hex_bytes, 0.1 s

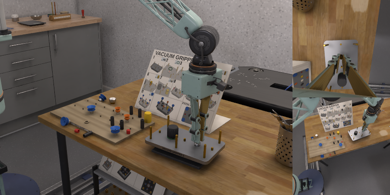R 184 560 1038, 0 100 0, -72 0 -70, 11. Base. Camera 650, 0 37 93, 100 0 0

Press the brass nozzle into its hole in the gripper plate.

800800817800800800FF8800800800
